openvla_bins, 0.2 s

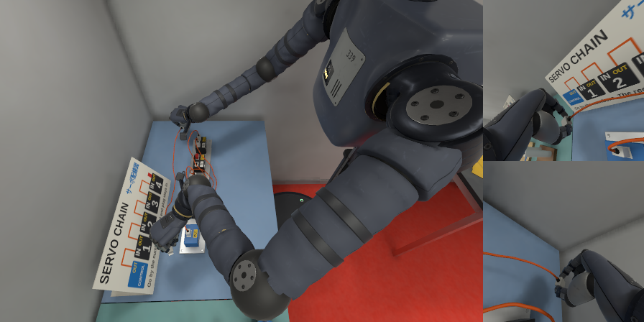R -266 -157 1011, -5 25 97, -91 -40 5, 6, tips 15 31 124, 16 60 126, 7 45 62, -10 43 56, -22 42 51. L -218 251 672, -2 81 58, 87 -27 41, 5, tips 15 -32 124, 16 -61 126, 7 -44 63, -10 -43 56, -22 -42 51. Base. Camera 1560, 2 -59 -81

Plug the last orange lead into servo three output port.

131 119 117 115 131 154 0 128 125 130 127 130 129 128 128 129 128 128 128 128 128 128 133 113 136 140 105 118 0 128 128 128 128 127 128 128 128 128 128 128 128 128 128 128 128 128 128
